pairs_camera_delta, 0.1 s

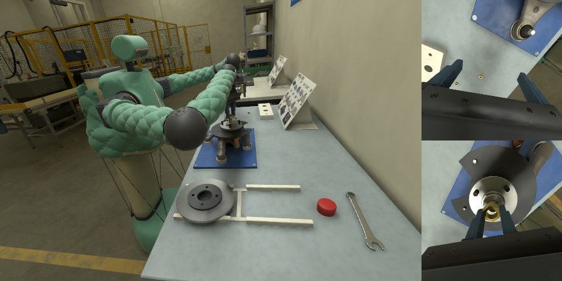R 104 -132 998, 12 88 45, -76 38 -53, 29. L 156 -281 1212, 12 88 46, -99 14 -1, 110. Base. Camera 535, -12 -88 -45

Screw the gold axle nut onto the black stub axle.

R: position x=-1 y=+2 z=-1 grip=-29 | L: position x=+0 y=+0 z=+0 rotation rx=+0.1 ry=+0.0 rz=+0.0 | base forward=+0 left=+0 turn_left=+0.0
